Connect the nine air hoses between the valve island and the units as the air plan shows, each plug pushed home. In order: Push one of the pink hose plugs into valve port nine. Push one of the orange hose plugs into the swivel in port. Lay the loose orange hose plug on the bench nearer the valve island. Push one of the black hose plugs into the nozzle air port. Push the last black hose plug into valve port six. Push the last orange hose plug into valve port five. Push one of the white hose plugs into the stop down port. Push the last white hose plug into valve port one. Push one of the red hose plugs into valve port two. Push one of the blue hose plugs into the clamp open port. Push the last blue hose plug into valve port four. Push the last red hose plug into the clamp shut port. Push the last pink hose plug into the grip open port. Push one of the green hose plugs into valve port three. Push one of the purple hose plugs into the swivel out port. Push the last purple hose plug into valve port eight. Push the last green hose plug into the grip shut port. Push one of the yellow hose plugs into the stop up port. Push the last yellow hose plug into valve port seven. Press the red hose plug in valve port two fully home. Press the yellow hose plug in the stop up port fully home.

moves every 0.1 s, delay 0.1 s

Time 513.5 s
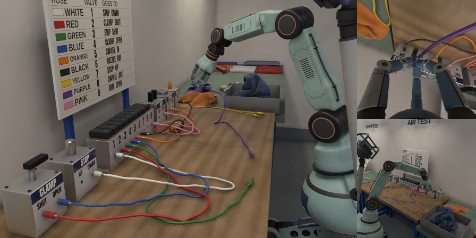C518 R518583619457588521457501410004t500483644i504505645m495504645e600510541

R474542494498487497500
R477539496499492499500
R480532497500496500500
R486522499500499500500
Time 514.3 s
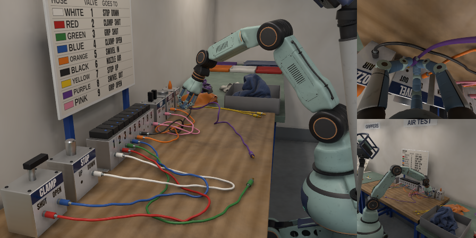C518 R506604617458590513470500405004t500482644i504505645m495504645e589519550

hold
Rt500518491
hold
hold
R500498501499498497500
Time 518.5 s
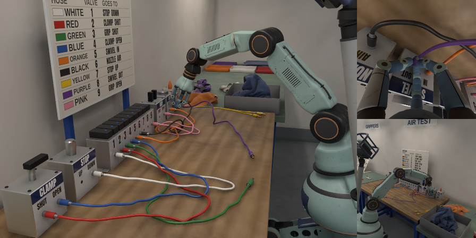C518 R497603618461592509477500403003t500483644i506505645m497504645e583526555

hold
R493501502t500524486i468480469m529481469
R496501501t500520489i471482474m525483474
R498501500t500516492i475485480m522485480
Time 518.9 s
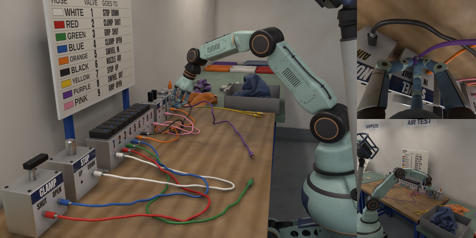C518 R497603618461591510477500403003t500483643i506505645m497504645e583526555

Rt500512495i480487485m518488485
Rt500509497i485490489m513491489
Rt500505499i489493493m508494493
Rt500501500i495496497m503497497
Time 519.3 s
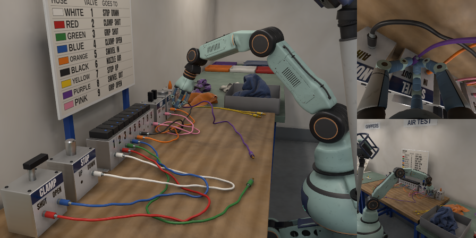C518 R497603618461592509477500403005t500482645i507505646m496503646e583526555

Rm503498497
hold
R499501500
R501501499
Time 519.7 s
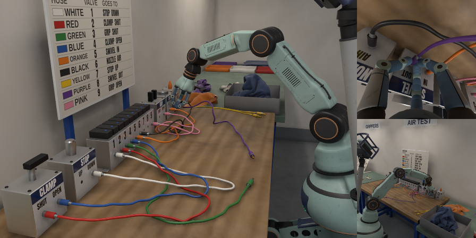C518 R497603618461591509477500403006t500481645i507505646m495504646e583526555

hold
Rt500503499
R500501500m505497497
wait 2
R501501500
hold
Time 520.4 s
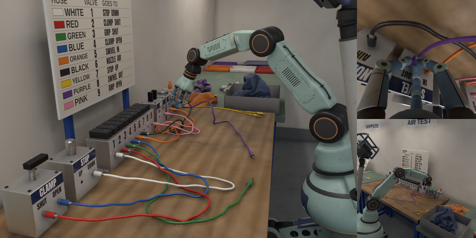C518 R498603618461592509477500403007t500480645i506505646m494503646e583525554

hold
Rt500491500i504501501m497502501
Rt500484500m495504502
Rt500485499m493506503
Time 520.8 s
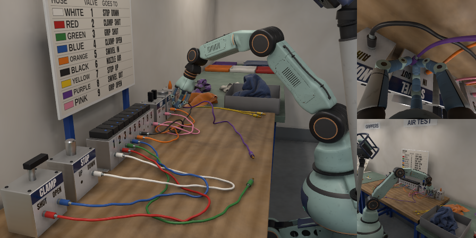C518 R498603618461592509477500403011t500476645i507505646m493504646e583525554

R500500500t500491500i504501501m493506503
Rt500500501i504501500
Rt500504501i502500500m497500500
Ri499500500m499497499
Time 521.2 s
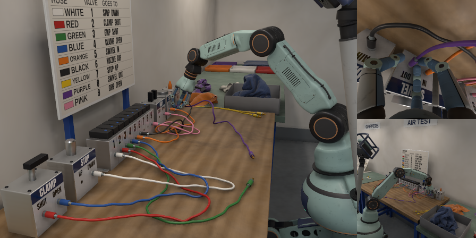C518 R498603618461592509477499403025t500465646i512506647m489508648e583525554

Rt500503500m501494498
Rm502492498
Rm503491498
Rm503494499
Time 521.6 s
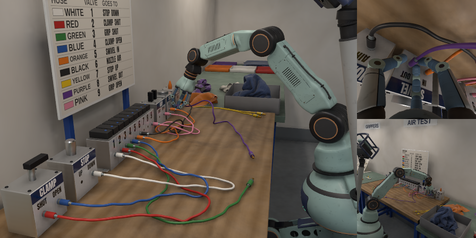C518 R498603618461592509477500403019t500469646i510506647m491503646e583525554

Rm503497500
Rm502501501
Rm500504501
R502500500m499506500
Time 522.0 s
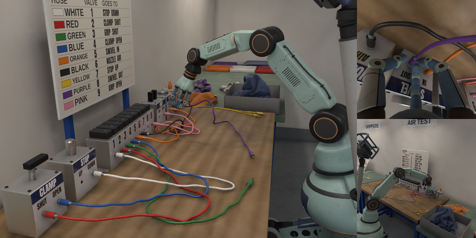C518 R498603618461592509477500403017t500469646i510506647m493503647e583525554

R506500497m497507499
R508500496m497503499
R507500497t500499500m498499500
R504500498t500498501m500497501
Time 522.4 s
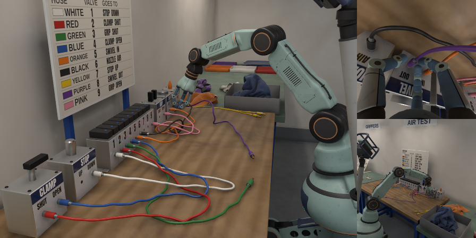C518 R500603617461592509477500403021t500469646i510506647m491508646e585523553

R502500499
Rt500498501m501498500
hold
Rt500499500
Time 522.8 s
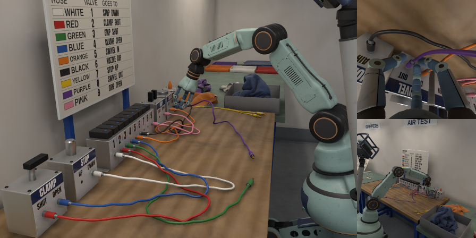C518 R501603616462592509477500403021t500467647i510506647m491505647e585523553

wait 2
R504502497500503502500
R508504494501506503500
R507503494501505502500
hold
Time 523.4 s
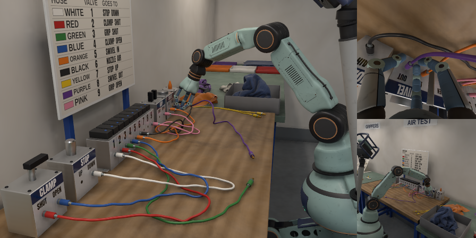C518 R503604615460591511472499404021t500466647i510506647m491505647e587521551

hold
hold
Rt500505500i495497500m505497500
hold
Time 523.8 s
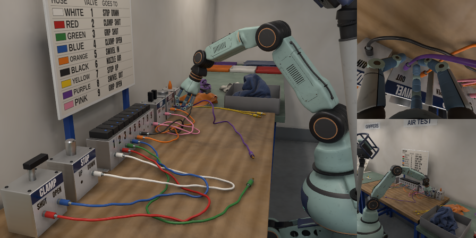C518 R503604615459591512471500404020t500467647i510506647m492505647e588520550

R500500501t500505500i495497500
R500500502t500506500i496497499
R501500503t500505500i496498499
R501500503t500506500
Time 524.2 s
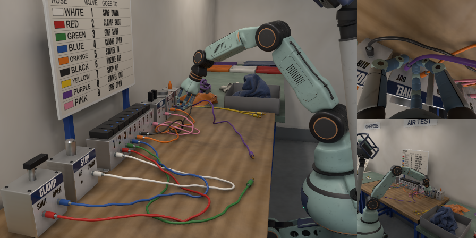C518 R503604615459591512471500404010t500475647i507503648m494502648e588520550

R501500503t500506500
Rt500506500
R500500501t500506500
Rt500506500i493497499m506498499
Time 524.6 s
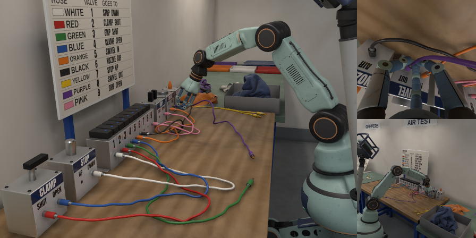C518 R504604616459591512471500404006t500482647i507503648m494502648e588520551

Rt500506500
Rt500506499
Rt500507499
Rt500508499
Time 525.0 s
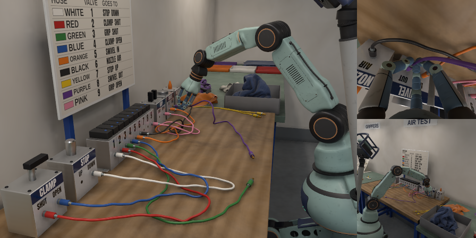C518 R504604616459591512471500404003t500485648i506503650m494503649e588520551

Rt500508496i487494492m512493493
Rt500519489i472485479m527484480
Rt500529480i463479464m537477464
Rt500524486i469483473m531481473
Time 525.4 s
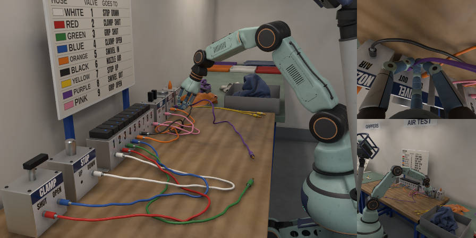C518 R504604616459591512471500404000t500487647i505501649m496503649e588520551

Rt500517491i476487482m524486482
R499500500i476488483m523486483
R493500502
R487500504t500518490i474487481m525485481
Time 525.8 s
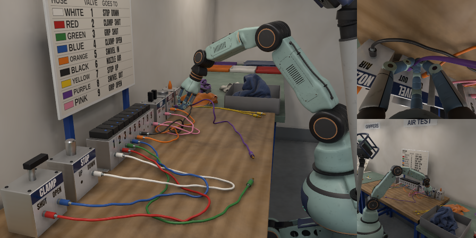C518 R503604616460591512471500404000t500488647i505501649m496504649e587521551

R483500505t500521488i470485476m528482476
R482501506t500524486i467484472m531480472
R482501506t500525484i464484468m532477468
R483501504t500527482i462485464m531476465
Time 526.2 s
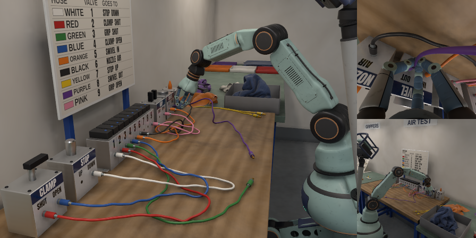C518 R500605618461591512470499405000t500491645i506495647m504505646e585524553

R485498502501499501500t500528480i459484460m531475462
R486498502t500528481
R492498500
R498498497i457485459m528475464
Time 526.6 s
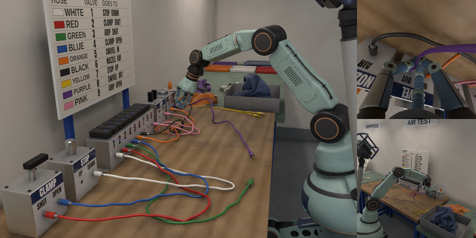C518 R501605618461591512470500405002t500491644i508495648m507505645e585524553

R498499497
R497498499
hold
hold
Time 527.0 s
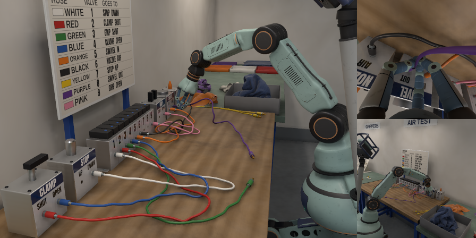C518 R501605617460591512471500404002t500491644i508495648m507505645e585523552

R497498499t500511493i469492477m515482482
Rt500484501i504512501m488498501
hold
Rt500482502i503512501m488499502
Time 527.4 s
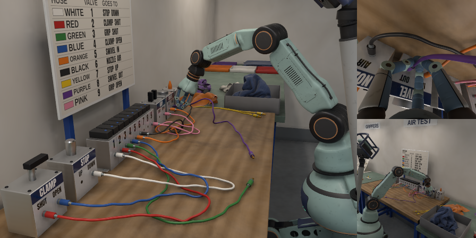C518 R500604617460591512471500404007t500480645i510499648m499505646e585523552

Rt500481501i500507499m493500501
Rt500489501m490500502
Rt500495500m488499501
Rt500501500m488498501
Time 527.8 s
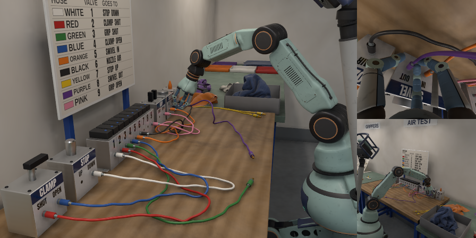C518 R500604617460591512471500404024t500465646i510506647m489506647e585523552

hold
Rm499497500
Rm508497499
Rm511497498
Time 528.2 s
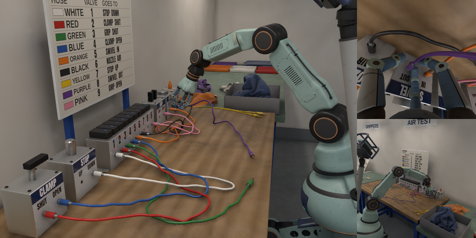C518 R500604617460591512471500404026t500466646i510506647m483505648e585523552

hold
hold
R502492499501500501500
R504483496503501501500
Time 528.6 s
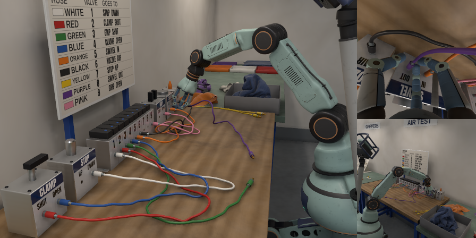C518 R500603617459591512471500404021t500466646i510506647m492504647e586522552

R507474489511502501500
R507470481520503501500
R506473477525501503500
R505481478525498505500
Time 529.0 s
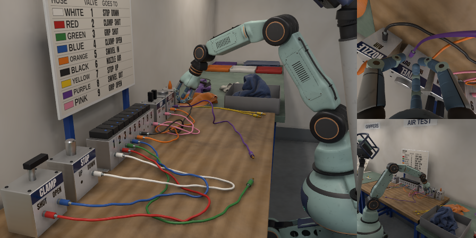C518 R503591611457583536468523408019t500466646i510506647m494502646e595512538

R504487479521494509500
R504489479518491512500
R506491477514486515500
R507492474510480517500
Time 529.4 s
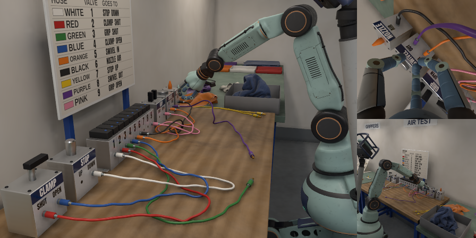C518 R505586604442565550472542414019t500466646i510506647m494502646e603506530

R508492476505479517500
R507494478500479514500
R506496479494478510500
R506495480490476506500
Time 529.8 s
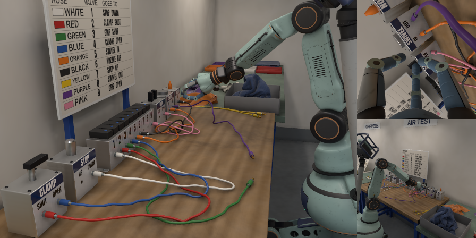C518 R507582591415546526493540409019t500466646i510506647m494502646e611503526

R507495478486474500500
R508495476484472494500
R510494471484470488500
R512494465485469482500
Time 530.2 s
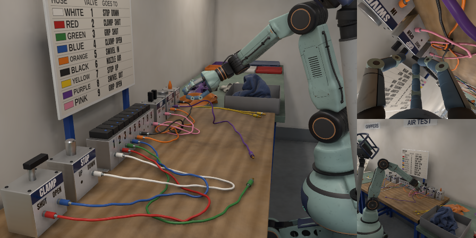C518 R511580578417552480534518408019t500466646i510506647m494502646e608505530

R516496457489476483500
R519498450494486489500
R521500445499489493500
R522504444504487493500
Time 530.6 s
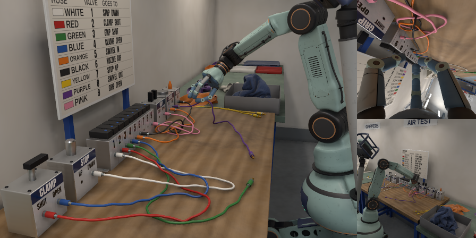C518 R520580555437563455558500419019t500466646i510506647m494502646e612503526

R524508445510482488500
R527509446515477483500
R529510449519474483500
R530512451520472485500
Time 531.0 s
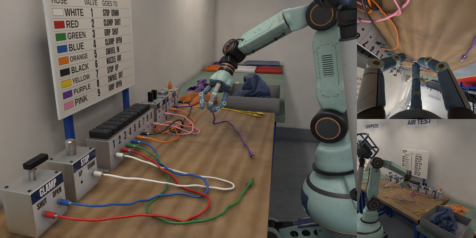C518 R532584534463580453577499436019t500466646i510506647m494502646e619501519

R532514453514471491500
R534517455504471497500
R537520457498472500500
R538523459495474501500
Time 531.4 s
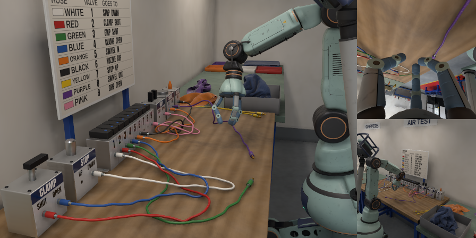C518 R550593512493590457598497478019t500466646i510506647m494502646e630500518

R535523465496479500500
R531523471499485500500
R523518481500492500500
R514512490
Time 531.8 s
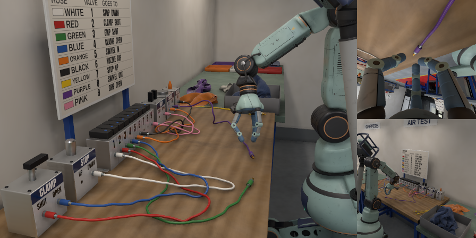C518 R565603500504589455600496501019t500466646i510506647m494502646e634500520

R506506496
hold
hold
hold
hold
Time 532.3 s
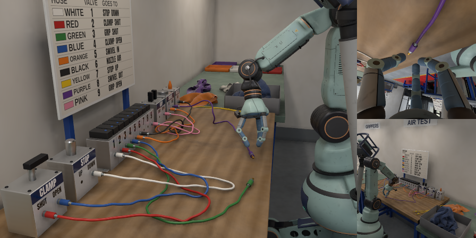C518 R566604499504589454600496501019t500466646i510506647m494502646e635500520

R497510501
R495519502
R497519502
R500513501
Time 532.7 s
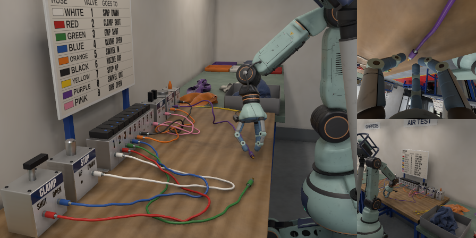C518 R565610499504589454600496501019t500466646i510506647m494502646e629500520

R500508500
R500505500
hold
hold
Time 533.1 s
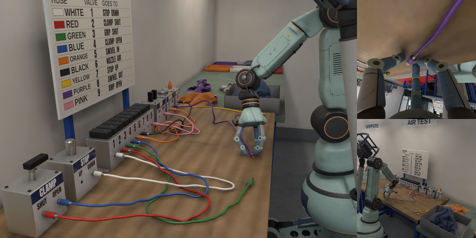C518 R565613499504589454600496501018t500466646i509506646m494502646e627500521

Ri503500502
Ri504500502
R500501499t500505500i500499501m498503501
Rt500512500
R500503499t500512500
R500504499501500501500t500512500
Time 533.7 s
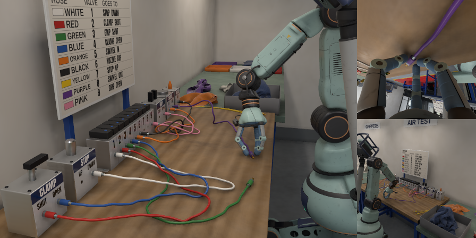C518 R565613499504589454600496501012t500475646i507505646m492505647e627500521

R500505499t500512500
R501507499500500499500t500512500
R502509499t500510495i488491492m514492491
Rt500519488i476483480m526484479
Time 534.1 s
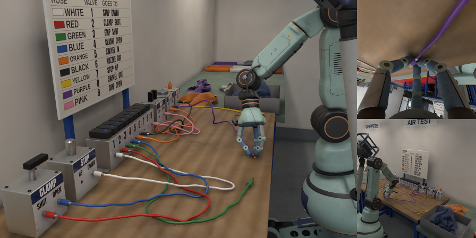C518 R564613499502589454600498501009t500482647i506507646m493506646e628500521

Rt500524484i471480473m531481472
Rt500525485i471481472m530482472
Rt500527484i469481469m531481469
Ri469480469m532481469
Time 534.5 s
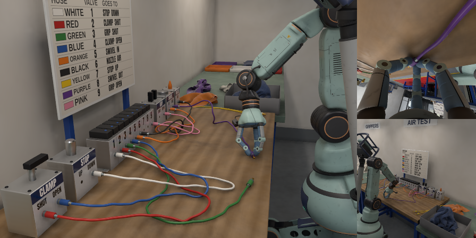C518 R564613499502589454600498501005t500482645i505505645m495504645e627500521

Rm532481468
hold
hold
R499500499501500501500
R494491499501500505500
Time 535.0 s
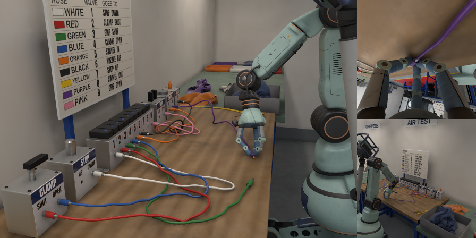C518 R564613499501589455600499501005t500482645i505505645m495504645e628500521

R482477501499505512500t500524486i471481472m530482472
R471467505497511519500t500519491i477484480m524485480
R463467511495520523500t500518491i477485481
R460471515493526523500t500521488i474483476m527483476
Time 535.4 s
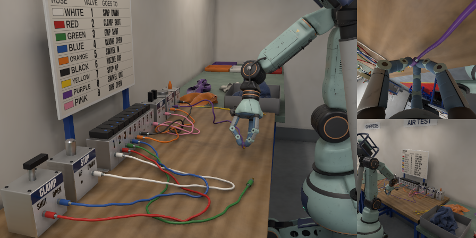C518 R552601501472584454596524484005t500482645i505505645m495504645e640500518

R459477517493529521500t500524485i471481472m530482472
R459481519494530519500t500527483i469480468m532481468
R460485520494529516500t500527484
R462488520495528512500t500526484
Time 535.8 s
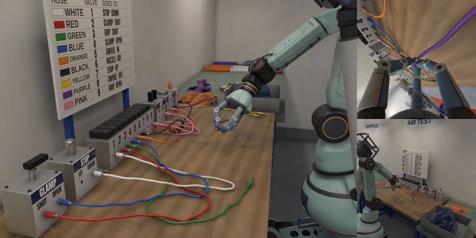C518 R533592509433567467571543445005t500482644i505505645m495504645e644500516

R462491521496527507500
R462492521495526503500
R458492523494529499500
R456493525493531495500
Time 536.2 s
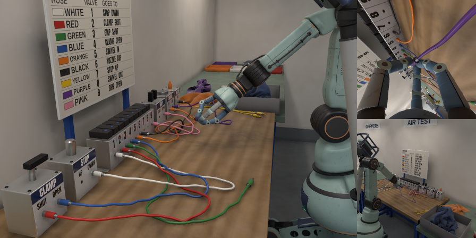C518 R515588519422562492541541418005t500482644i505505645m495504645e635500521

R455495525491531493500
R455497526490531493500
R459500526489529491500
R463503524488526490500
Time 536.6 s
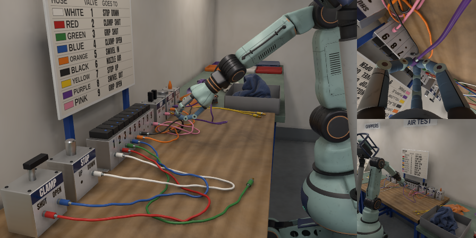C518 R497588531432572515504525403005t500482644i505505645m495504645e616502522

R465509524485523489500
R466516524483520488500t500521489i474482476m527483476
R473525520485515489500t500518491i477484480m523485480
R481531515489510491500
